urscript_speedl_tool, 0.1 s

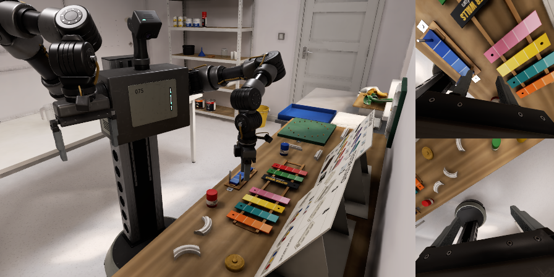R -285 288 610, 0 100 0, -77 0 -63, 110. L 139 538 912, 0 100 1, 6 1 -100, 52. Base. Camera 622, 0 40 92, 100 0 0

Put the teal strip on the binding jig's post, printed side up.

speedl(in_tool([0.000, 0.000, 0.000, 0.00, 0.00, 0.00]), a=5) # right
rq_move(0) # right
speedl(in_tool([-0.012, 0.251, 0.030, 0.02, 0.00, 1.49]), a=5) # left
rq_move(127) # left
set_base([0.000, 0.000, 0.00])
